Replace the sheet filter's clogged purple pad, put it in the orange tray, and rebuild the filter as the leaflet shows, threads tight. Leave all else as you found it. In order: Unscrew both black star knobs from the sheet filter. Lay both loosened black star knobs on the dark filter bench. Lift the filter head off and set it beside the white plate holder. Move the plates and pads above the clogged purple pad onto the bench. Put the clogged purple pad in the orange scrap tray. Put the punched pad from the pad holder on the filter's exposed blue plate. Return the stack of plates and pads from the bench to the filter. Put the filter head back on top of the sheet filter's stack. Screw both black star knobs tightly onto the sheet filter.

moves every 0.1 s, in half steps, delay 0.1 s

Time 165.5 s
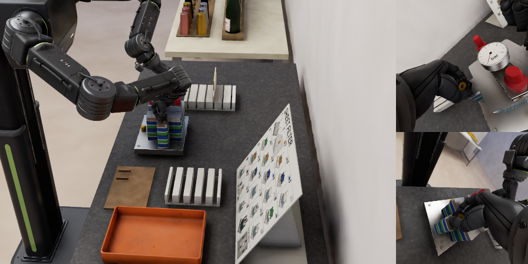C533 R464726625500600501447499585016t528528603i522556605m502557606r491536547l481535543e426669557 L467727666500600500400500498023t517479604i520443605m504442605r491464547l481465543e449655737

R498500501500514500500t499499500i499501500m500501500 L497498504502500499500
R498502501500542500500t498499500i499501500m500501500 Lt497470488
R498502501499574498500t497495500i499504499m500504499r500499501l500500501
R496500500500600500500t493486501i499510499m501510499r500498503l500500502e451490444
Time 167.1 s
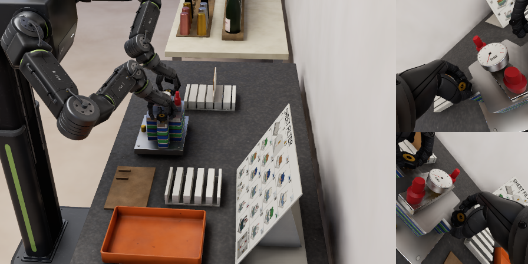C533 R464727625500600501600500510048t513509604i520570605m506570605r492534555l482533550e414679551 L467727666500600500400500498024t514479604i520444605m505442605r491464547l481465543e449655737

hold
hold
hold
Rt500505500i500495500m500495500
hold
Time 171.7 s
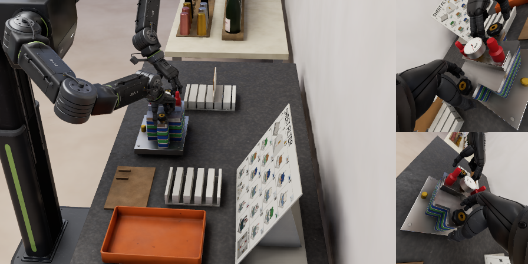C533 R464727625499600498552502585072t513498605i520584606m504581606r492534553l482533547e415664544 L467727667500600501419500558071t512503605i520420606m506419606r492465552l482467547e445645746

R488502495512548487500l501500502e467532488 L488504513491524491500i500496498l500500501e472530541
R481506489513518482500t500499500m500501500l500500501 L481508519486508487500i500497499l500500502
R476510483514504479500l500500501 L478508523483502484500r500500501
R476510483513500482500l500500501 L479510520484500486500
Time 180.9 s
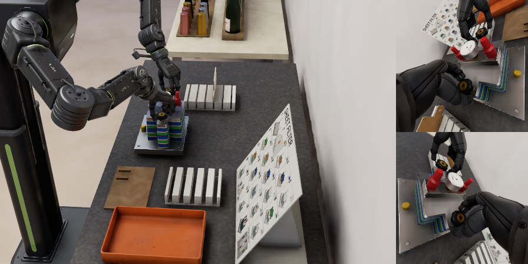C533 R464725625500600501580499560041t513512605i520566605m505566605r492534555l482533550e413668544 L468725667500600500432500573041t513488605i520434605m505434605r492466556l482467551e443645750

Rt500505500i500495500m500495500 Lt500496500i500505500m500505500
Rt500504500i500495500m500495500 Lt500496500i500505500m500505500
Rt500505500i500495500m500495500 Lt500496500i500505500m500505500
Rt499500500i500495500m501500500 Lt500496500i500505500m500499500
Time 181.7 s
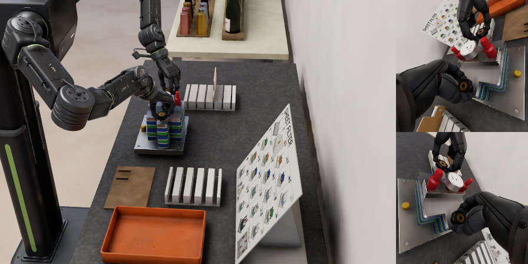C533 R464725625500600501580499560029t513518605i520558606m505560606r492534555l482533550e413668544 L468725667500600500432500573029t512482605i520442606m505439605r492466555l482467550e443645750

Rt502513497i499492498m500492498l501500498 Lt501488497i499505498l501500498
Rr500500498l500500498 Lt501488497m500506498r500500498l501500498
Rr500500498l500500498 Li499506498r500500498
Rm500493498r500500498l500500498 Lt501488497m500507498r500500498l500500498
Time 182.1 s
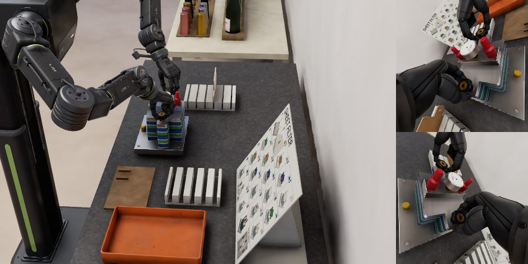C533 R464725625500600501580499560027t513519604i520558605m505559605r492534552l483533547e413668544 L468725667500600500432500573028t513481604i520441605m505440605r492466552l483467547e443645750

Lt501487497r500500498l500500498
Rt501514497r499500498l500500498 Lr500500498l500500498
Lt501486497i500507499r500500498l500500498
Lr500500498
R496492502t502515496r500501498l500501499 L497492499t501485497i499507499m500507498r500499498l500499499
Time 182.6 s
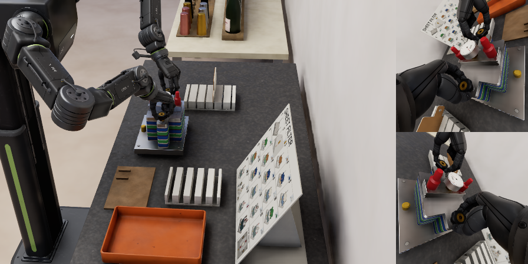C533 R464725625500600501580499560027t513519605i520558605m505559605r492534549l482533545e413668544 L468725667500600500432500573028t513481604i520442605m505440605r492466549l482467545e443645750

R496486500i499492498l500501499 L497486499l500499499
R496480500t502516496m500492497 L497478499t502485496m500508498
R496476500r500501499l500501499 L496476502i499508498r499499499l500499499
R496470502 L496470502
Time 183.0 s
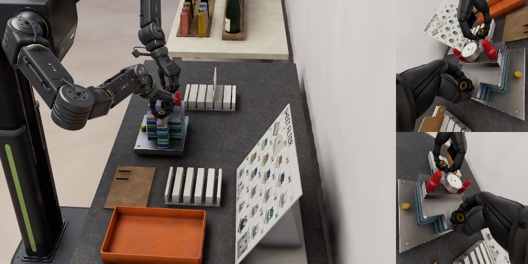C533 R464723625500600501580499560027t513519604i520558605m505559605r492534547l482534544e413667544 L468723667500600500432500573027t513481604i520442605m505440605r492466548l482466544e443644750

R498466501i499491498r500501500 L496466502t502484496
R497472499r500501500 L497472499r500499499l500499500
Lt501483496m499509497
hold
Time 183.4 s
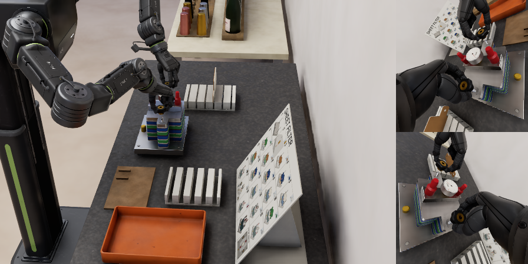C533 R464719625500600501580499560027t513519604i520558605m505559605r492536547l482535543e413665543 L467718667500600500432500573027t513481604i520442605m506440605r491465547l482465543e442640751

hold
hold
R495498482 L498498519
R492498459500498500500 L500496540
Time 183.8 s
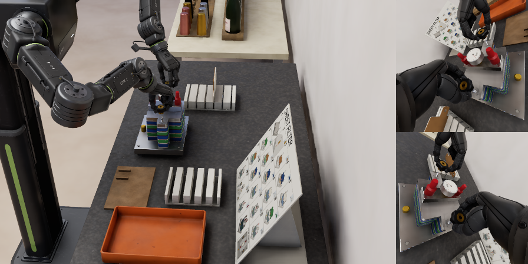C533 R464718625500600501580499560027t513519604i520558605m505559605r492536547l482535543e413665543 L468718667500600500432500573027t513481604i520442605m504441605r491464547l482465543e442640751

R498504429500492500500 L510502567500508500500e459500552
R506514411498486501500 L520514584500516500500e451510559
R516538409497480499500 L532540589500522500500e455530552
R522562419499480498500t503518495i498490497m499492497 L535564581500522500500e467542537
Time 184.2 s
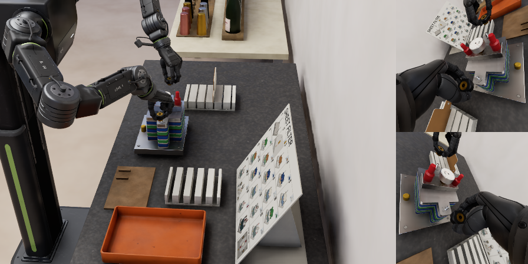C533 R464720614500600500577500564027t513519604i520558605m505559605r492536547l482535543e406662538 L470719678500600500436500577027t513481604i520442605m504441605r491464547l482465543e436640758

R516586444500486500500t503519495e490512498 L526588554
R509600469500492500500e503530510 L513600529
R501606488t502519495m500492498e512538519 L503608510
R496608497e514546522 L497608504
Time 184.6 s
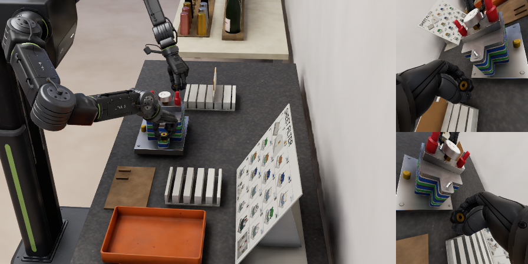C533 R467734605500600500571500570026t514519604i520558605m504558605r492536547l482535543e403663536 L474734687499600500442500582027t513480604i520442605m504441605r491464547l482465543e433648762

R497600499e515546526 L496602500
R498592501e515544526 L496592500
R499572503 L496572500499500498500i498509498m501507498
R498554501 L496554500
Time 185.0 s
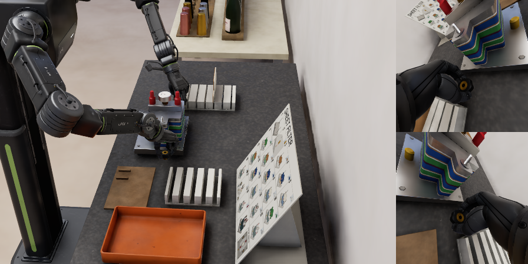C533 R467751604500600500571500571026t514519604i520558605m504558605r492536547l482535543e405670540 L474751687499600500442499582027t513480604i520442605m504441605r491464547l482465543e435659758

R498540501t500519495 L498540501
R496534502t500516496i499491498m501494498 L497532499
R496522502t500513497i499492498m501496498 L497522499
hold
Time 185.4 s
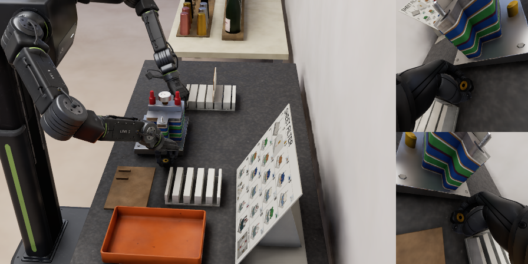C533 R467759604500600500571500571026t513519604i520558605m505558605r492536547l482535543e407675543 L474759687500600500443500582027t512480604i520442605m505441605r491464547l482465543e434665756

hold
hold
hold
Rt500507499i500496500m500497500 Lt501492498i499505499m500504499
Rt501500500i500499500m500499500 Lt501500500i500501500m500501500
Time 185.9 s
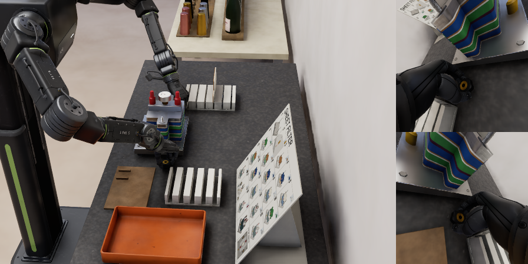C533 R467760604500600500571500571027t513519604i520558605m505559605r492536547l482535543e407676543 L474760687500600500443500582027t512480604i520441605m505441605r491464547l482465543e434667756

Rt500499500i500501500m500501500 Lt500501500i500499500m500499500
Rt500499500i499502500m500502500 Lt500501500i500498500m500498500
Rt500499500i500503500m500503500 Lt500501500i500497500m500497500
Rt500498500i500503500m500503500 Lt500502500i500497500m500497500
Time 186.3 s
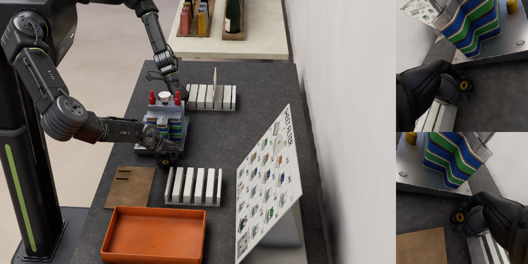C533 R467760604500600500571500571031t513517605i520560606m505560605r492536547l482535543e407676543 L474760687500600500443500582031t513483605i520440606m505439605r491464547l482465543e434667756

Rt500492500i500508500m500508500r500500501l500500501 Lt500508500i500492500m500492500r500500502l500502502
Rt500488500i500512500m500512500r500498505l501498504 Lt500509500i500491500m500491500r500501503l500501502
Rr500499504l500499503 Lr500502506l501502505
Lm500497500r500501503l500500503
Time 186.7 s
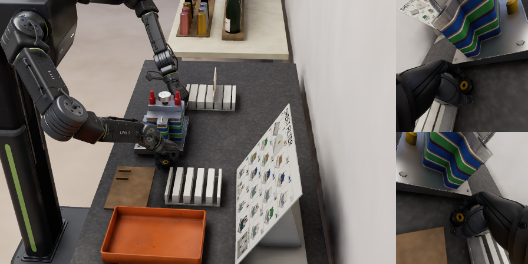C533 R467760604500600500571500571045t513510605i520568606m505568605r492535549l482534544e407676543 L474759687500600500443500582044t513489605i520433606m505432605r492465548l481466544e434667756

Rr500500502l500500501 Ll500500502
Rl500500502 Lr500500502l500500501
R498488501 L497488499
R498470501r500500502 L497470499l500500501
R498444501500498500500l500500501 L498450501r500500502l500500501
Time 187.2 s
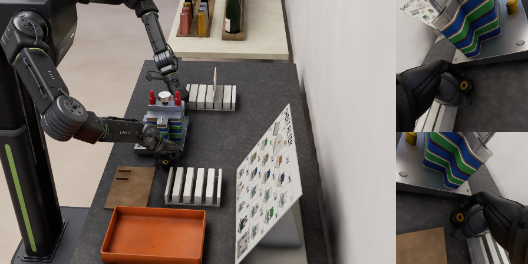C533 R467760604500600500571500571057t513504605i520573606m505574605r492534553l482533548e407675543 L474759687500600500443500582051t513492605i520429606m505429605r492466553l482467548e434667756

R496420500500494500500r500499502l501499502 L500434500
R496398500500484500500 L498430501l501500501
R498382501500476500500r500500501 L497434499r500500501
R499374503500468500500 L497442499
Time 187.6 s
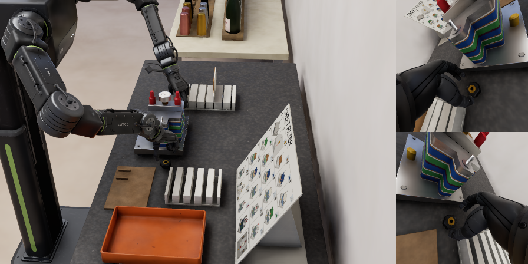C533 R467748604501600500569500573057t513504605i520574606m505574605r492534555l482533550e405669540 L474750687500600500442500582051t513492605i520429606m505429605r492466555l482467549e434660759

R497370504500464500500 L497448499
R497374517501460502500e509440491 L497450499498498501500l500501501
R495384539501458502500 L496450505497494504500
R494406568501458502500 L496456509494490505500
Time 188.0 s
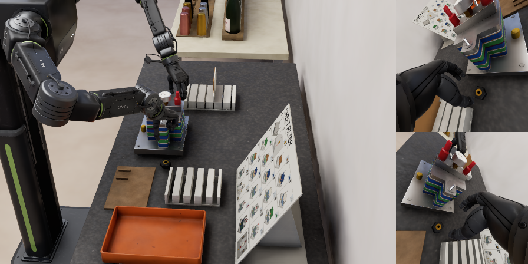C533 R467727605501600499553500585057t513504605i520574606m505574605r492534555l482533550e405659536 L474740687500600500442500582051t513492605i520429606m505429605r492466556l482467550e433654761

R493432596501460502500 L495464512491484509500
R493458614500462500500 L493470513490480512500
R491474624500466500500 L493474513490478512500
R491484624500470500500e582502573 L493478513490478512500
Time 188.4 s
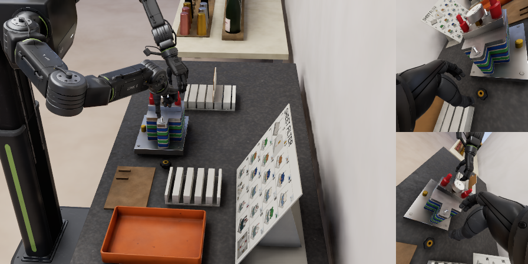C533 R466714619501600500532500595057t513504605i520574606m505574605r492534555l482533550e414655541 L473734688496600495436501577051t513492605i520429606m505429605r492466556l482468550e430651764

R491486619500472500500 L492480511491478509500
R492488603500476500500 L494482510491482509500
R493490582502480499500 L495486507493484508500
R494492555502486499500 L496490505
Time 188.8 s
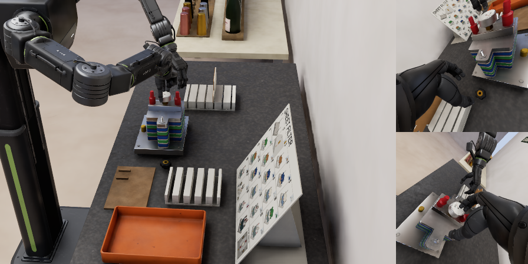C533 R466711637500600499517501599057t513504605i520574606m505574605r492534555l482533550e427655553 L472731690491599490427500569051t513492605i520429606m505429605r492466556l482468550e427650767

R497496529
R497498511
hold
hold
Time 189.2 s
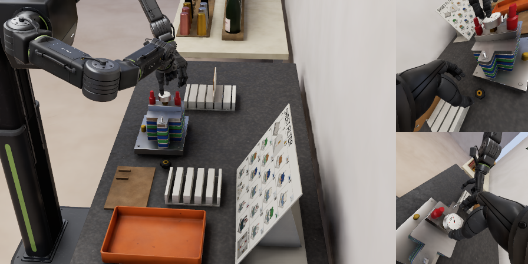C533 R465710646500600499509500600057t513504605i520574606m505574605r492534555l482533550e431656558 L472729691489598487424500565051t513492605i520429606m505429605r492466556l482468550e426650768

L497498499
hold
hold
L496498497
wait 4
L497500495
L496500484497500499500
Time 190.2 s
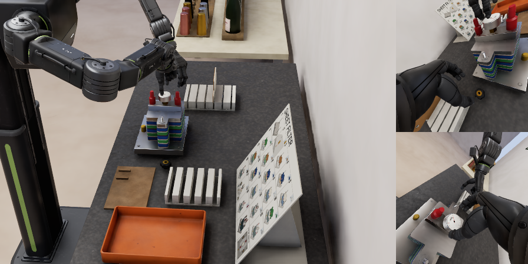C533 R465710646501600500509500600057t513504605i520574606m505574605r492534555l482533550e431656558 L472729691489598487424500565051t513492605i520429606m505429605r492466556l482468550e426650768

L493498470496504500500e509518491
L491496453493506499500e510532488
L488496437490508498500e513544482
L485494422486508498500e513558478
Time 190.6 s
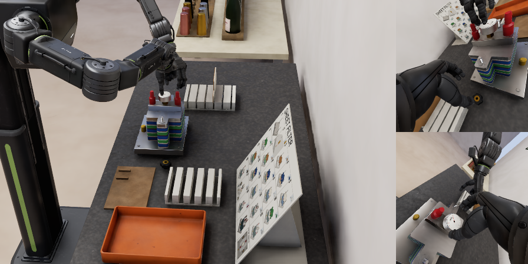C533 R465710646501600500509500600057t513504605i520574606m505574605r492534555l482533550e431656558 L471729686488598485425501566051t513492605i520429606m505429605r492466556l482468550e427652767

L484488412481506498500e510570475
L484484407478504500500e502582474
L484478407475500499500e493594472
L487474417471494501500e478604471
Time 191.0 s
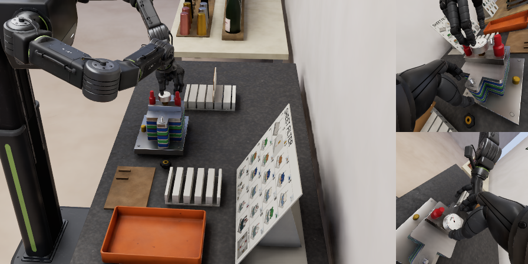C533 R465710646501600500509500600057t513504605i520574606m505574605r492534555l482533550e431656558 L469727670488596475428509569051t513492605i520429606m505429605r492466556l482468550e428663763

L491468430471488504500e465610471
L497466450468480507500e450610472
L502466472470474511500e437608474
L507470501472468515500e425602476
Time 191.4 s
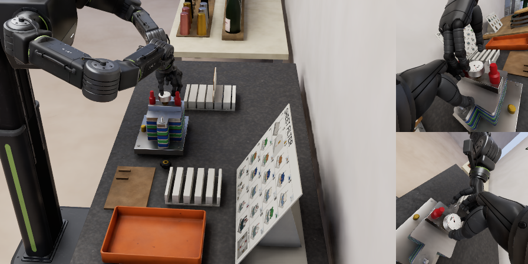C533 R465710646501600500509500600057t513504605i520574606m505574605r492534555l482533550e431656558 L468721658487590458423517561051t513492605i520429606m505429605r492466556l482468550e423680759

L512478528475464517500e415594478
L513490552479462520500e405582481
L510502571482460523500e401570481
L506512587487460522500e400558484
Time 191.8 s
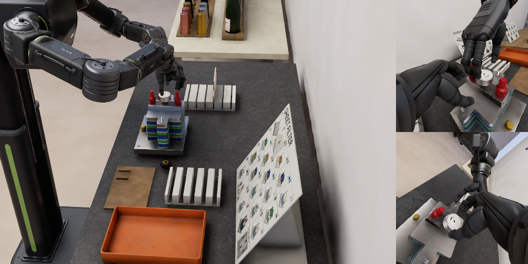C533 R465710646501600500509500600057t513504605i520574606m505574605r492534555l482533550e431656558 L470718662488581443410516542051t513492605i520429606m505429605r492466556l482468550e410696755

L501520594490460521500e405548486
L496524592496464518500e413536488
L492526585499468516500e425526489
L489522571500474513500e442518492
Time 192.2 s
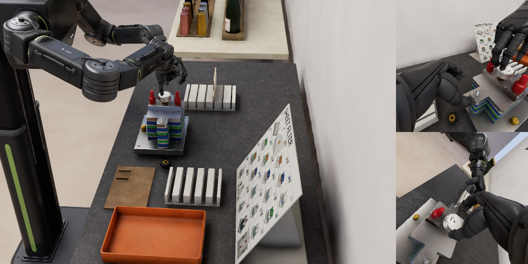C533 R465710646501600500509500600057t513504605i520574606m505574605r492534555l482533550e431656558 L471721678492577436402506520051t513492605i520429606m505429605r492466556l482468550e393705753

L489518553501482511500e459510494
L491510531501490506500e478506496
hold
hold
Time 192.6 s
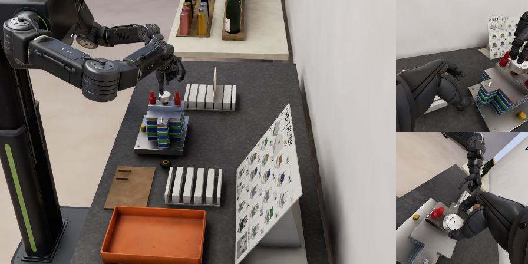C533 R465710646501600500509500600057t513504605i520574606m505574605r492534555l482533550e431656558 L469724686494576436400500510051t513492605i520429606m505429605r492466556l482468550e385707753

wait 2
Ri500502500m500501500
Rt499495500i499506500m500504500r500499508l500499503
Rt499490500i498510500m499509501r499506530l501499517
Rt500487499i498510500m498513501r497531545l498515536
Rt500490499i498509499m498512500r498550537l494545535
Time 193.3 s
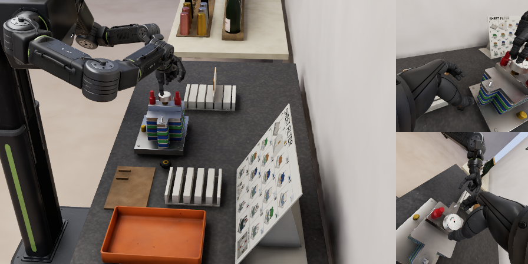C533 R465710646501600500509500600067t512499605i519580606m505578606r491532566l483531555e431656558 L469724686494577436400500510051t513492605i520429606m505429605r492466556l482468550e384707752

Rr499546517l492553519
Ri500503499m500503499r500529502l496536502
Rr500514498l500516495
Rl501507496
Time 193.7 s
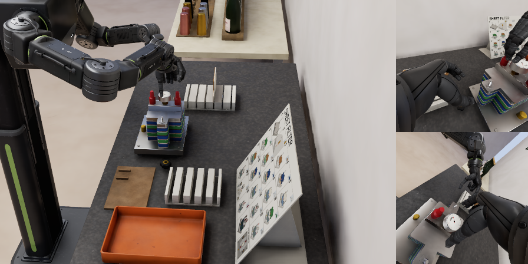C533 R465710646501600500509500600081t512490603i518587605m503589606r490584603l476581589e431656558 L469724686494577436400500510051t513492605i520429606m505429605r492466556l482468550e384707752

Rl500506497 Lt500501500i499498500m500502499
Lt500506501i498492501m499514493
Lt500513500i495486500m499527480
Lt500515499i495485498m500530468
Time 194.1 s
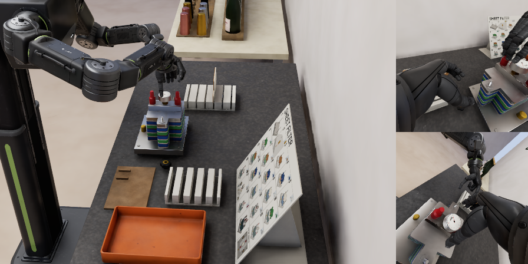C533 R465710646501600500509500600081t512490603i518589604m503590605r490590602l477587586e431656558 L469724686494577436400500510052t513494605i519426606m505433603r492466556l482468550e384707752

Lt500512498i495490497m501519466
Lm501508477
Lm500501491
Lm500501497
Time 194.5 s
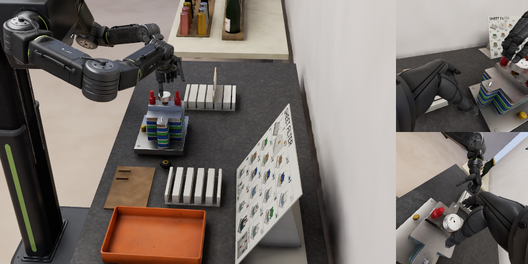C533 R465710646501600500509500600081t512490603i518589604m503590605r490590602l476588586e431656558 L469724686494577436400500510059t513510604i513413605m505463566r492466556l482468550e384707752

R497500499t500505501i500498500m500498500r500497500l500499501
R499510498t500511501i500493501m500493500r500492500l500495503
R499524498t500511501i500488501m500488500r500487500l500491504
R501538497t500506500i500491500m500488500r500488500l501491504
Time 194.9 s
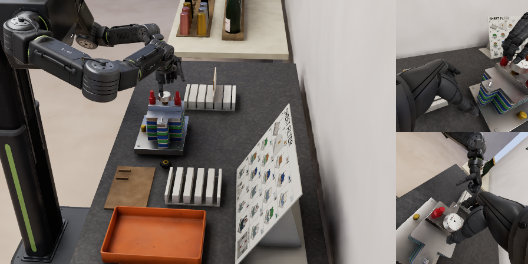C533 R465711646501600500509500600074t513497605i518582606m503585605r490585602l476585588e431656558 L469724686494577436400500510059t512510603i513413605m505464563r492466556l482468550e384707752

R502546499500498500500t500505500m500495500r500494500l500498501
R500556500i500500499m500496500r500497500l500498501
R499564498t500504500i500502500m500499500l500498501e501526511
R497564499500500500500t500511500i500497500m500496500
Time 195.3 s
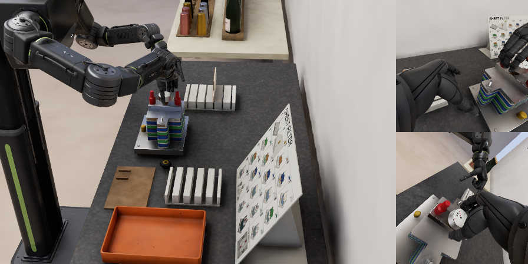C533 R466718646500600500508500600061t513503604i518576606m504577605r490576602l476580590e431660559 L469724686494577436400500510059t512510603i513413605m505464563r492466556l482468550e384707752

R497554499t500501500i500501500m500499500
R496536500t500498500i500498500
hold
Rt500497500
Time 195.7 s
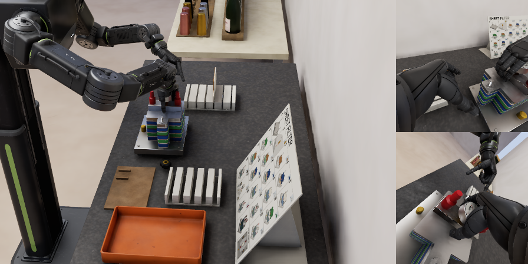C533 R466728646500600500508500600055t513507605i518576606m504574605r490575602l477577591e431664561 L469724686494577436400500510059t512510603i513413605m505464563r492466556l482468550e384707752

hold
hold
Rt502510500i500490500m500490500
Rt503523500i501489501m499492502
Rt503526498i501485499m499486497
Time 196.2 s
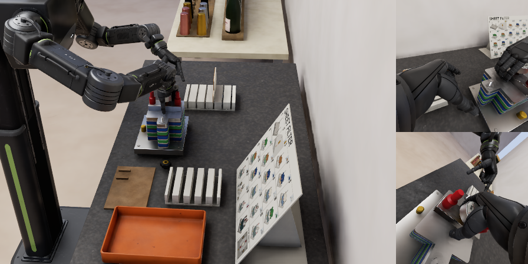C533 R466729646500600500508500600048t513509605i518569606m504570605r490575602l477577591e430665561 L469724686494577436400500510059t512510603i513413605m505464563r492466556l482468550e384707752

Rt504530493i501485498m500486496
Rt503531489i500486497m501486495
Ri500486497m501487495
R498498501t502531489i500486497
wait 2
R498492501
R496486500
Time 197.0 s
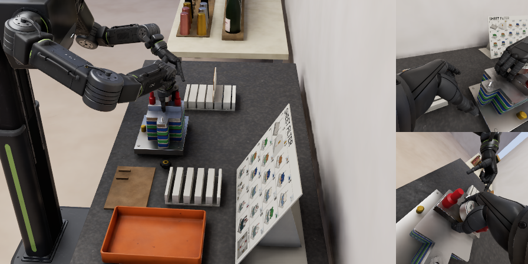C533 R466729646500600500508500600030t515520605i521563606m503563604r490575602l477577591e430665561 L469724686494577436400500510059t512510603i513413605m505464563r492466556l482468550e384707752

R496478500
R496472500
R498468501
R497468499
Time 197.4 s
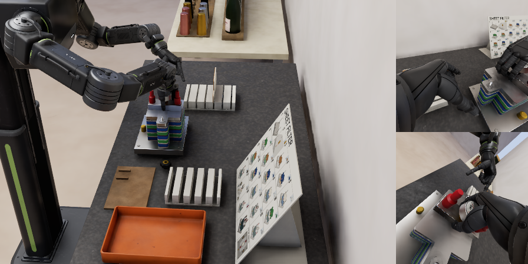C533 R466727646500600500508500600029t515522605i521563606m503563604r490575602l477577591e430664560 L470724686494577436400500510059t512510603i513413605m505464563r492466556l482468550e384707752

R497464499
R496468497
R496470497
R498474496
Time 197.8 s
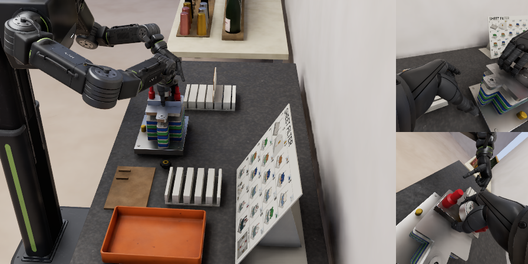C533 R466723646500600500508500600030t515521606i521564606m503564604r490575602l477577591e430662559 L469724686494577436400500510059t512510603i513413605m505464563r492466556l482468550e384707752

R498470496
R496468497
R497474499
hold
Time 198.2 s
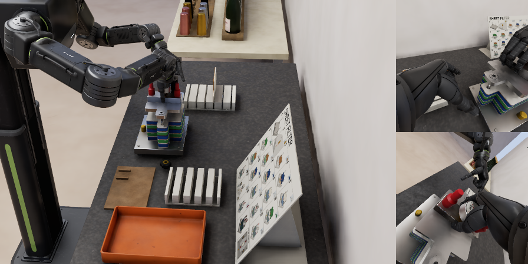C533 R466719645500600500509500600030t515521606i521564606m503564604r490575602l477577591e430660559 L470724686494577436400500510059t512510603i513413605m505464563r492466556l482468550e384707752

hold
hold
R502490486
R505488470
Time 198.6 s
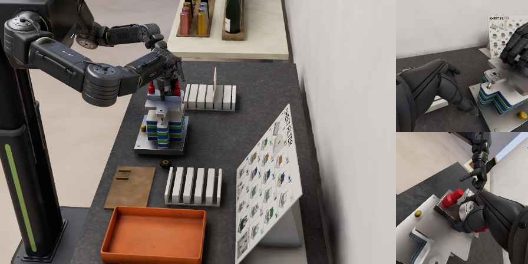C533 R466718645500600500508500600030t515521606i521564606m503564604r490575602l477577591e430659559 L470724686494577436400500510059t512510603i513413605m505464563r492466556l482468550e384707752

R510482450499500498500
R513480433
R520484416e468490460
R526490401499498498500e462492457
